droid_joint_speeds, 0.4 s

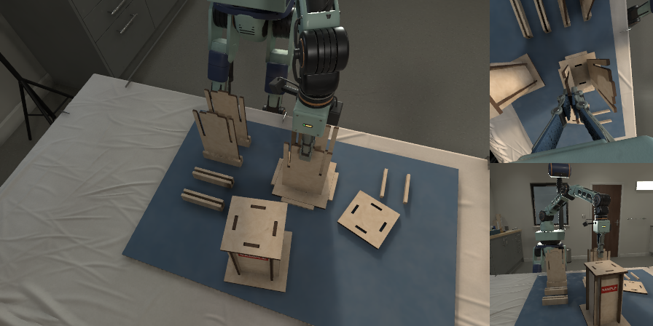R joints -43 59 -20 56 19 67 114, 577 366 212, 1 0 -100, -100 -2 -1, 5. Torso joints 387. Base. Camera 1000 425 838, -47 -25 -85, -35 93 -8

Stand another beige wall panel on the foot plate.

[0.00, 0.01, 0.00, 0.00, 0.00, -0.01, 0.00, 1.00, 0.000, 0.000, 0.000, 0.000]
